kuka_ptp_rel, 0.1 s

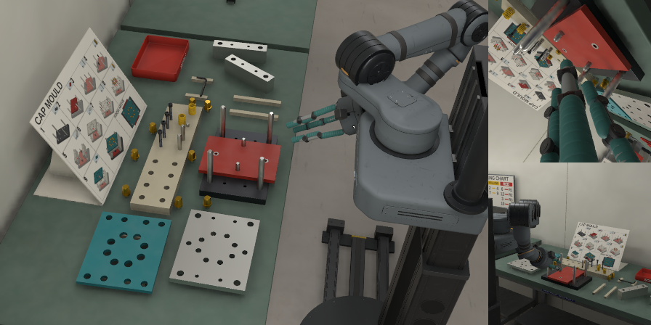R joints 47 97 77 148 66 37 -152, 300 -205 140, 86 -1 -50, -50 0 -86, 32. Torso joints 892. Base. Camera 278 1133 1304, 8 -71 -70, -99 -15 4

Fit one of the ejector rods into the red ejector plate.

PTP_REL {A1 -12.21, A2 5.42, A3 -12.34, A4 1.95, A5 -2.69, A6 4.07, A7 11.04}
SET_torso({t1 -2.1})
